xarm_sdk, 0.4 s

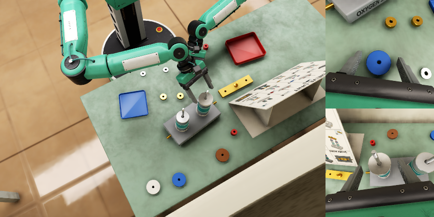R 731 -27 203, 65 15 -74, 21 -98 0, 78. L 558 33 30, 48 -47 -74, -71 -71 0, 78. Base. Camera 1042 -342 1155, -33 15 -93, 51 86 -5
right.set_servo_cartesian([731.1, -27.3, 203.3, -179.7, -41.9, 12.1])
right.set_gripper_position(605)
left.set_servo_cartesian([557.9, 32.7, 29.5, -179.7, -42.3, -45.0])
left.set_gripper_position(606)
base.move(0.0, 0.0, 0.0)

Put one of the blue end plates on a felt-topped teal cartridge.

right.set_servo_cartesian([700.2, -65.1, 235.5, -179.8, -41.9, 11.1])
left.set_servo_cartesian([558.8, 30.7, 18.7, -180.2, -41.6, -44.7])
